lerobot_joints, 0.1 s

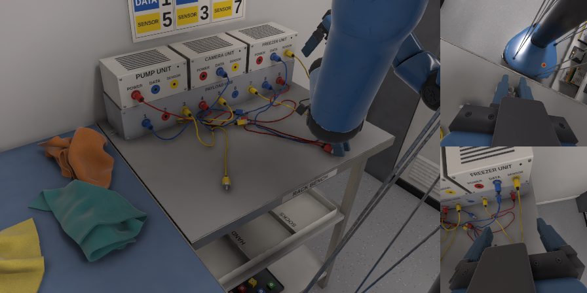R joints 8 5 120 4 -93 -6, 544 -263 215, 53 0 -85, -1 -100 0, 94. L joints -47 18 69 22 -99 -117, 306 -144 27, -41 -10 -91, -25 97 0, 23. Torso joints 800. Base. Camera -162 613 629, 65 -48 -59, -58 -82 2
{"right_j1.pos": 7.7, "right_j2.pos": 4.5, "right_j3.pos": 119.9, "right_j4.pos": 3.9, "right_j5.pos": -92.6, "right_j6.pos": -6.0, "right_grip.pos": 100, "left_j1.pos": -46.6, "left_j2.pos": 18.0, "left_j3.pos": 69.3, "left_j4.pos": 22.1, "left_j5.pos": -99.5, "left_j6.pos": -117.4, "left_grip.pos": 25, "t1.pos": 800.3, "forward.pos": 0.0, "left.pos": 0.0, "turn_left.pos": 0.0}

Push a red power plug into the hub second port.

{"right_j1.pos": 7.7, "right_j2.pos": 4.5, "right_j3.pos": 119.9, "right_j4.pos": 3.9, "right_j5.pos": -92.5, "right_j6.pos": -6.0, "right_grip.pos": 100, "left_j1.pos": -46.5, "left_j2.pos": 18.3, "left_j3.pos": 67.9, "left_j4.pos": 22.0, "left_j5.pos": -98.5, "left_j6.pos": -117.9, "left_grip.pos": 25, "t1.pos": 800.3, "forward.pos": -0.1, "left.pos": 0.0, "turn_left.pos": 0.0}
